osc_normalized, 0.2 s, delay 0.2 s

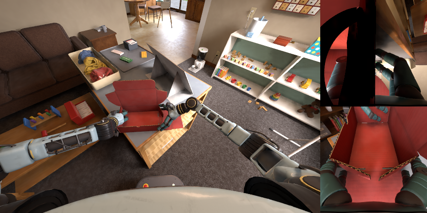R 470 -15 848, 1 82 -57, 100 -1 0, 112, tips 19 -81 121, 19 82 121, -19 75 125, -19 -73 126. L 504 219 859, 78 -1 -63, 1 100 0, 8, tips 19 10 130, 19 -14 129, -19 -13 130, -19 10 130. Base. Head -3 53. Camera 127 -3 1416, 60 -3 -80, -5 -100 0

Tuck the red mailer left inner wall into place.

[0.000, 0.000, 0.000, 0.000, 0.000, 0.000, -1.00, 0.000, 0.000, 0.000, 0.000, 0.000, 0.000, 0.000, 0.000, 0.000, 0.000, 0.000, 0.000, 0.000, 0.000, 0.000, 0.000, 0.000, 0.000, 0.86, 0.000, 0.000, 0.000, 0.000, 0.000, 0.000, 0.000, -0.007, -0.006, 0.000, 0.000, 0.000, 0.000, 0.000, 0.000, 0.000, 0.000]
